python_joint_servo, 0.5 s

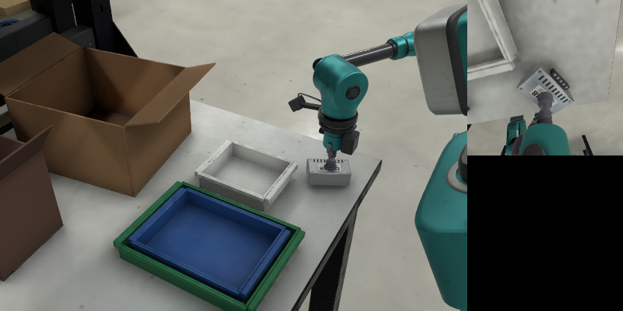R joints 124 69 -99 123 -90 86 -126, 340 -221 34, 0 0 -100, 0 -100 0, 0. Torso joints 368. Camera 105 535 642, 41 -69 -60, -86 -51 0
arm.servo_j([2.165, 1.202, -1.722, 2.140, -1.576, 1.497, -2.205])
arm.gripper.move(0.000)
torso.move(0.368)

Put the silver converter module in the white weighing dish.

arm.servo_j([2.218, 1.203, -1.668, 2.136, -1.504, 1.575, -2.209])
